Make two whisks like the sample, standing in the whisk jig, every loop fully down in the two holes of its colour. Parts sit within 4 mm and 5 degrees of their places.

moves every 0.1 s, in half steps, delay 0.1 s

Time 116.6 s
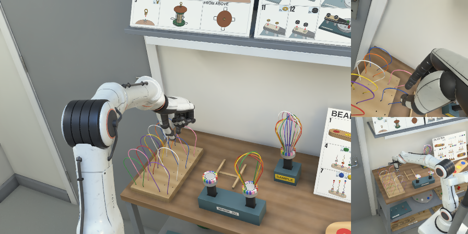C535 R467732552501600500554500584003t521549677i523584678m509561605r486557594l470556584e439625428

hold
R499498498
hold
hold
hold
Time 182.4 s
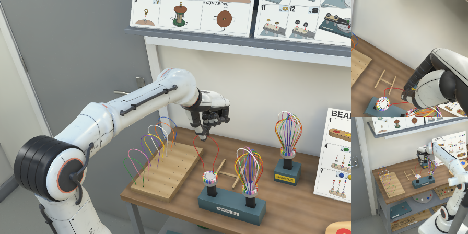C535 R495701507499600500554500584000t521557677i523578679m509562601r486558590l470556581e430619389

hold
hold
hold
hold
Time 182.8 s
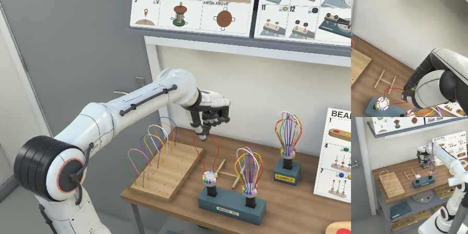C535 R495701507499600500554500584000t521557677i523578679m509562601r486558590l470556581e429619389

R500500500
hold
R498500501
hold
hold
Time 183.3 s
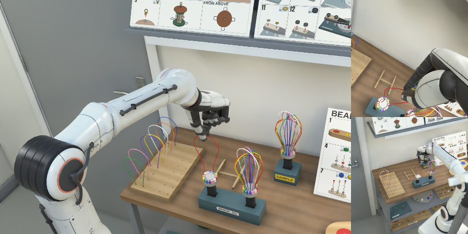C535 R495701508499600500554500584000t521557677i523578679m509562601r486558590l470556581e430619389

hold
R501502497502500499500
R501506497
R501508497503500501500
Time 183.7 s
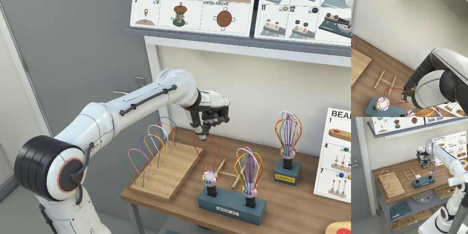C535 R495701508500600500554500584000t521557677i523578679m509562601r486558590l470556581e429619389

R502512499503500501500
R501514497504500500500
R499514498
R501510497
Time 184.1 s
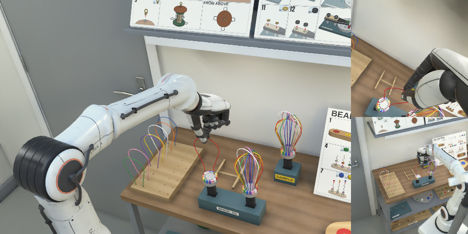C535 R495704508500600503554498584000t521557677i523578679m509562601r486558590l470556581e429619388

R502508499502498499500
hold
hold
hold
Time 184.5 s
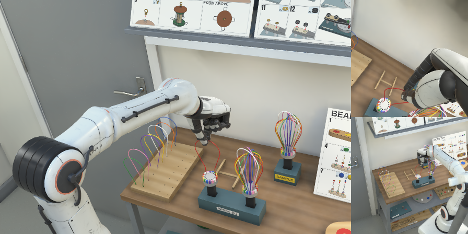C535 R496706508500600504553497585000t521557677i523578679m509562601r486558590l470556581e429619388

hold
hold
hold
hold
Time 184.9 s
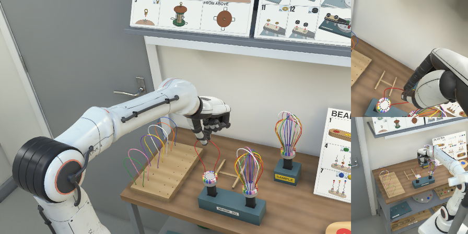C535 R495706508500600504553497585000t521557677i523578679m509562601r486558590l470556581e429619388

hold
hold
hold
R499500498
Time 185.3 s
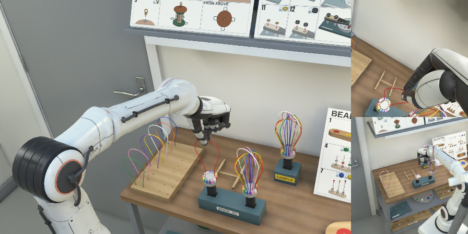C535 R495706508500600504553497585000t521557677i523578679m509562601r486558590l470556581e429619388

hold
R500500500
R500502500
hold
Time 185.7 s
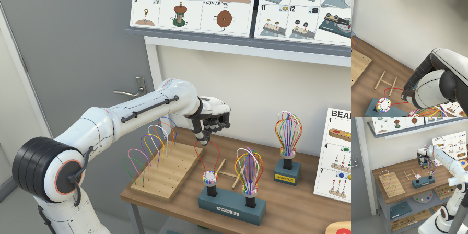C535 R495706507500600504553497585000t521557677i523578679m509562601r486558590l470556581e429619388

hold
R498500501
hold
hold
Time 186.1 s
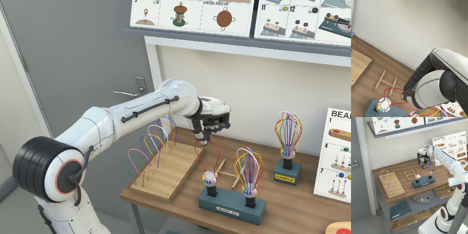C535 R495706508500600504553497585000t521557677i523578679m509562601r486558590l470556581e429619388

R499500498
hold
hold
R500502500
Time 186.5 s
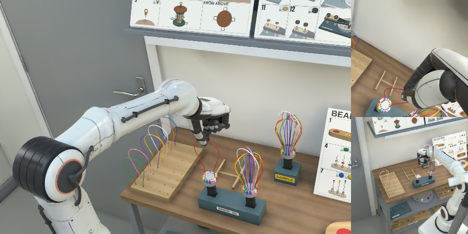C535 R495707508500600504553497585000t521557677i523578679m509562601r486558590l470556581e429619388

R500504500
R499506498
R499506498
R500506500
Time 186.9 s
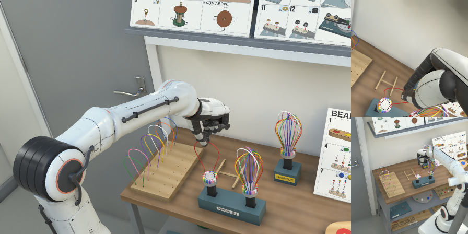C535 R495707508500600504553497585000t521557677i523578679m509562601r486558590l470556581e429619389

R500508500
R500510500
R502510499
R503510501t501502499i500497499m500500499r500500499l500500499
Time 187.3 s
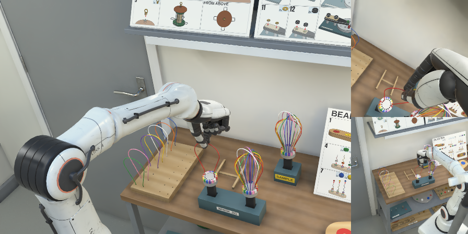C535 R495710508500600504553497585000t521557677i523578679m509562601r486558590l470556581e430619389

R501512502t500501500i500499500l500500499
R501512502t500499500i500501500m500500501r500500501l500500501
R500508500t500499500i500502500m500500501r500500501l500500501
Rt500498500i500502500
